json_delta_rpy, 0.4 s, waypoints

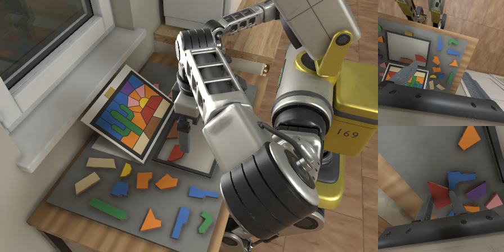R 367 -295 59, 0 -1 -100, 35 94 -1, 40. L 269 211 330, 0 0 -100, 0 100 0, 110. Base. Camera 132 637 839, 22 -63 -75, -94 -33 0

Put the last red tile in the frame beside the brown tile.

{"right": {"position": {"x": -0.9, "y": 74.5, "z": 9.3}, "rotation": {"roll": -0.2, "pitch": 0.3, "yaw": 26.2}, "grip": 0.34}, "base": {"forward": -0.2, "left": 0.0, "turn_left": 0.0}}
